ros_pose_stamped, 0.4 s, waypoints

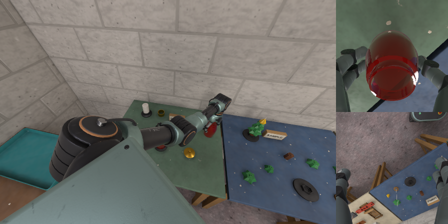R 342 -464 498, 0 0 -100, 0 100 0, 126, tips 0 -75 146, 12 74 147, -12 74 147. L 650 222 72, 1 0 -100, 94 -34 1, 72, tips 0 45 146, 12 -44 147, -12 -44 147. Base. Head 47 47. Camera 108 57 740, 46 51 -73, 74 -68 0
right_pose: {position: {x: 0.3418, y: -0.4636, z: 0.4976}, orientation: {x: 0.000, y: -1.000, z: -0.001, w: 0.001}}
right_gripper: {position: 0.1261}
right_thumb: {thumb_x: 0.0000, thumb_y: -0.0749, thumb_z: 0.1456}
right_index: {index_x: 0.0115, index_y: 0.0737, index_z: 0.1467}
right_middle: {middle_x: -0.0115, middle_y: 0.0737, middle_z: 0.1467}
left_pose: {position: {x: 0.6502, y: 0.2221, z: 0.0723}, orientation: {x: 0.819, y: 0.574, z: 0.004, w: 0.002}}
left_gripper: {position: 0.0720}
left_thumb: {thumb_x: 0.0000, thumb_y: 0.0454, thumb_z: 0.1456}
left_index: {index_x: 0.0115, index_y: -0.0439, index_z: 0.1466}
left_middle: {middle_x: -0.0115, middle_y: -0.0436, middle_z: 0.1467}
base: {forward: 0.0000, left: 0.0000, turn_left: 0.000}
head: {pan: 0.829, tilt: 0.813}

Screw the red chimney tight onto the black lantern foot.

right_pose: {position: {x: 0.3418, y: -0.4634, z: 0.4976}, orientation: {x: 0.000, y: -1.000, z: 0.000, w: 0.000}}
right_index: {index_x: 0.0115, index_y: 0.0736, index_z: 0.1468}
right_middle: {middle_x: -0.0115, middle_y: 0.0736, middle_z: 0.1468}
left_pose: {position: {x: 0.6504, y: 0.2220, z: 0.0738}, orientation: {x: 0.819, y: 0.574, z: 0.004, w: 0.002}}
left_gripper: {position: 0.0546}
left_thumb: {thumb_x: 0.0000, thumb_y: 0.0253, thumb_z: 0.1431}
left_index: {index_x: 0.0115, index_y: -0.0255, index_z: 0.1445}
left_middle: {middle_x: -0.0115, middle_y: -0.0257, middle_z: 0.1446}
base: {forward: 0.0000, left: -0.0001, turn_left: 0.000}
head: {pan: 0.827, tilt: 0.812}
